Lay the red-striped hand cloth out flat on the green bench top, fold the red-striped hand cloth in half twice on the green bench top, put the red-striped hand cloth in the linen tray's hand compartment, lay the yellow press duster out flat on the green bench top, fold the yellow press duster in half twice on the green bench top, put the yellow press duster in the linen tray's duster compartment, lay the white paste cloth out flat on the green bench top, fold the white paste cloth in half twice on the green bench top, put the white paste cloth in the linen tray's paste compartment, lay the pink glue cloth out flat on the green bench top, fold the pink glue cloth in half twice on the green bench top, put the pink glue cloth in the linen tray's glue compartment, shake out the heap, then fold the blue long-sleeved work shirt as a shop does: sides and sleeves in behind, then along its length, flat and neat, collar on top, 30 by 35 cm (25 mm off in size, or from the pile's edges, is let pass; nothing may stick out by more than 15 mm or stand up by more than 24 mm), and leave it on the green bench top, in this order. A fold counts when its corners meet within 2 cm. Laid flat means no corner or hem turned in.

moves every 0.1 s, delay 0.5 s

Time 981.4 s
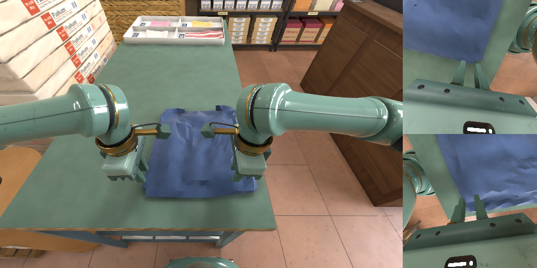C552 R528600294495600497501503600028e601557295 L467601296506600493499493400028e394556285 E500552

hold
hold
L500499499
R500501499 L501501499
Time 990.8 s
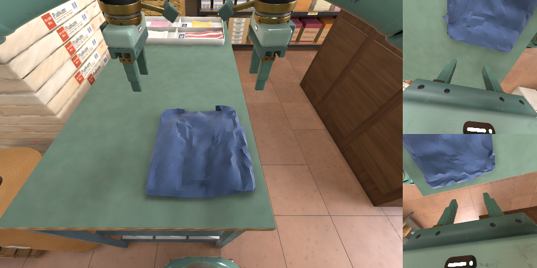C552 R538561338505600501501499600060e593526300 L467562339496600497498497400060e413525298 E500552

R526491477500500501510 L476491479499500499510
R526489476500500501500e528488474 L475489478499500498500
R526489475499500501510 L476489478499500498509
R526490476499500501500 L475490478
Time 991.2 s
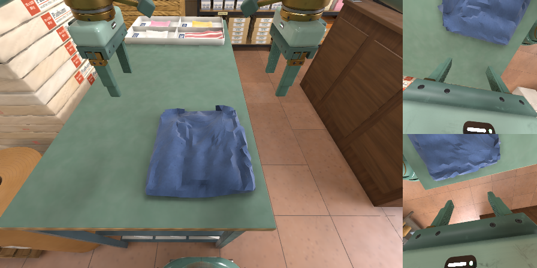C552 R548557330503600502501498600089e604524294 L458557332498600498498498400090e403524293 E500552

R521493483499500501500 L481493483e484494480
R511496492 L491496492500500500500
hold
hold
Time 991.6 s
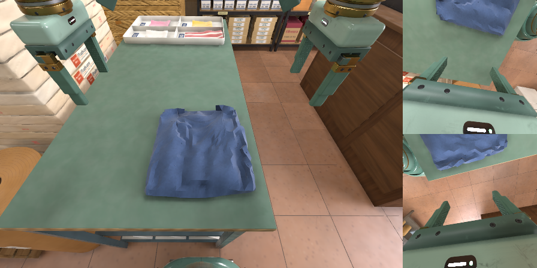C552 R559553320501600502501498600109e616521285 L448553323500600498499498400109e392520283 E500552

hold
hold
R491508514502500501485 L511508514501500499485
R482518530503500502469 L523517530503500498469
